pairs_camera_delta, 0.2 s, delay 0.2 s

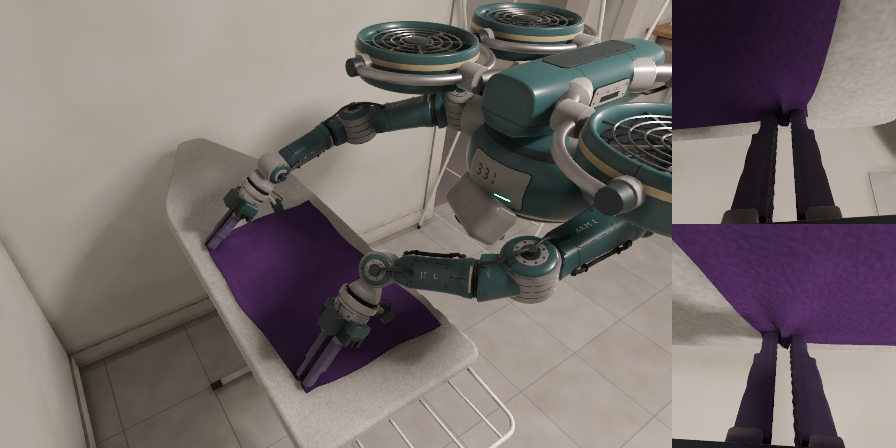R -288 40 1069, -65 73 21, 40 56 -73, 10. L -50 260 787, -53 82 20, 55 51 -66, 11. Camera 1585, 0 -79 -61

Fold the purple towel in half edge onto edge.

R: position x=+7 y=+6 z=-4 rotation rx=-0.1 ry=+0.2 rz=-0.3 grip=-3 | L: position x=-4 y=-3 z=+8 rotation rx=+0.2 ry=+0.2 rz=-0.3 grip=-3
